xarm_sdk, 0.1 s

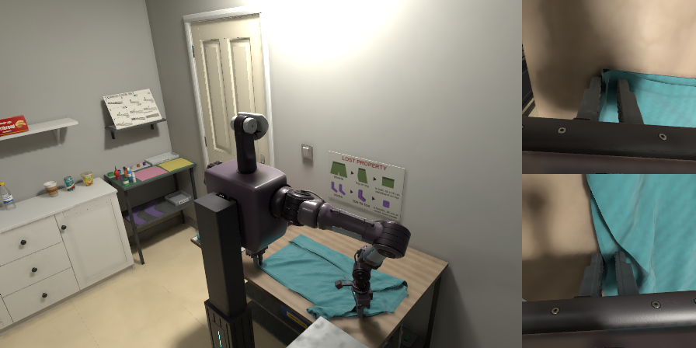R 280 -354 17, 0 0 -100, 70 71 0, 14. L 231 188 16, -1 -4 -100, 100 -1 -1, 18. Base. Camera -697 -884 1100, 63 68 -39, 71 -70 -7
right.set_servo_cartesian([280.1, -353.9, 17.2, 179.8, -0.2, 135.5])
right.set_gripper_position(106)
left.set_servo_cartesian([231.3, 188.5, 16.1, -179.4, 2.1, 89.4])
left.set_gripper_position(138)
base.move(0.0, 0.0, 0.0)

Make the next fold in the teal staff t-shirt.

right.set_servo_cartesian([279.5, -354.1, 16.5, 179.9, -0.1, 135.5])
left.set_servo_cartesian([230.9, 188.7, 15.0, -179.4, 2.1, 89.4])
base.move(-0.1, 0.0, 0.0)
